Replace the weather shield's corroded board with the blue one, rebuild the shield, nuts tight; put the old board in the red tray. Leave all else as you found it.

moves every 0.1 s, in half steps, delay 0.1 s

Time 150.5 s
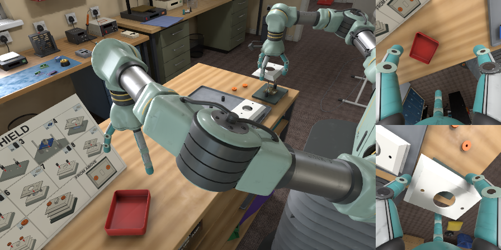C538 R585628505500600500563500577116t500434647i559532647m443532647e654577498 L465606365500600500554500584142t500582647i571459647m429459647e510557311

R372506461
R375516461
R378524461
R381534460
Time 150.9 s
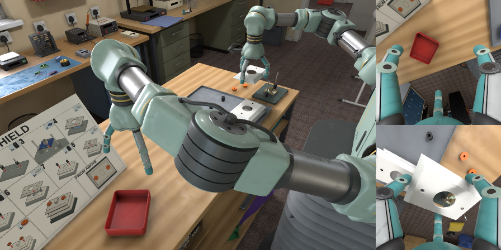C538 R559629498500600500564500577116t500434647i559532647m443532647e627576494 L464606365500600500554500584142t500582647i571459647m429459647e510557311

R385540461
R388546464
R394550466
R410558472i492499501
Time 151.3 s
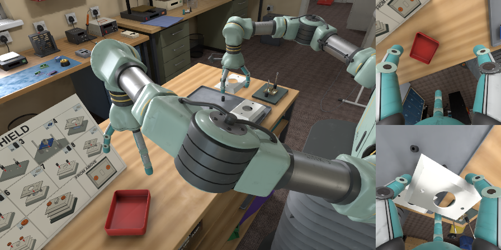C538 R538637491501600500564500577116t500434647i559532647m443532647e607580487 L464606365500600500554500584142t500582647i571459647m429459647e510557311

R432562478
R461554487
R484538494i493498501
R498520499
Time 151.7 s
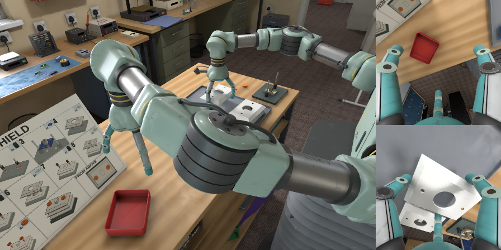C538 R527647488501600500564500577116t500435647i558533647m442532647e598585482 L464606365500600500554500584142t500582647i571459647m429459647e510556311

Rm508498501
hold
hold
hold
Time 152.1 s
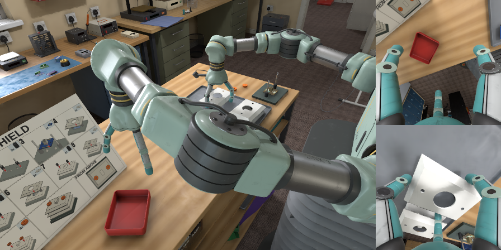C538 R526650488500600500564500577116t500435647i558533647m443532647e597587481 L464606365500600500554500584142t500582647i571459647m429459647e510556311

hold
R504496501
hold
R506496500
R506498500
hold
